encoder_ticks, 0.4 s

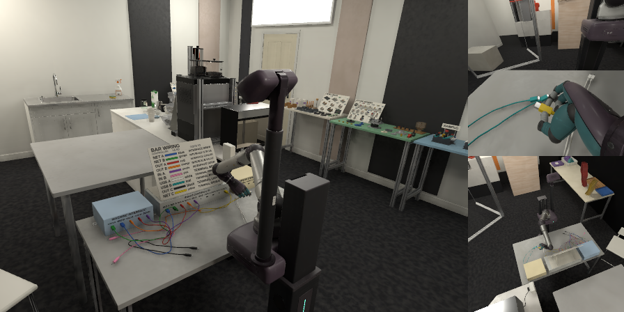R joints 29 71 31 59 120 -106 29, 512 -280 81, -11 -65 -75, -99 15 1, 4, tips 19 33 106, 18 59 108, 7 45 62, -11 43 56, -22 42 51. Torso joints 705. Base. Camera -656 796 901, 73 -59 -34, -62 -78 4
2380,2858,2397,2719,3415,847,2379,4,19,33,106,18,59,108,7,45,62,-11,43,56,-22,42,51,705,0,0,2048

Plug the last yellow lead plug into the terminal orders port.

2454,2800,2361,2815,3187,1103,2119,0,20,47,99,21,45,100,7,45,62,-11,43,56,-22,42,51,705,0,0,2048
